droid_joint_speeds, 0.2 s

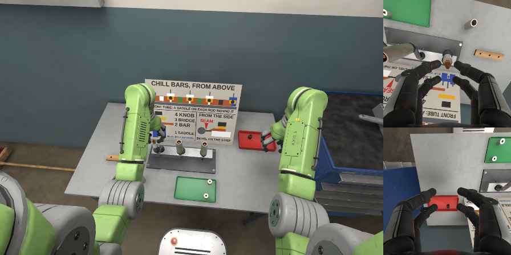R joints 13 -23 89 45 124 143 20, 474 -287 1024, 0 0 -100, -1 100 0, 40, tips 18 -28 147, 18 28 147, -18 28 146, -18 -28 146. L joints 1 -10 59 66 117 152 34, 496 205 983, 0 0 -100, -15 99 0, 24, tips 18 20 146, 18 -20 146, -18 -20 147, -18 19 147. Torso joints 806. Base. Head 5 55. Camera 106 6 1642, 57 5 -82, 9 -100 0

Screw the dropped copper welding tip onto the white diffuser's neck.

[0.00, 0.01, 0.01, -0.01, -0.02, 0.03, -0.02, 0.68, 0.000, 0.000, 0.000, 0.000, 0.000, 0.000, 0.000, 0.000, 0.000, 0.000, 0.000, 0.000, 0.04, 0.00, -0.01, 0.04, -0.07, 0.08, 0.63, 0.81, 0.000, 0.000, 0.000, 0.000, 0.000, 0.000, 0.000, 0.000, 0.000, 0.000, 0.000, 0.000, -0.008, 0.000, 0.000, 0.00, 0.00, 0.00]
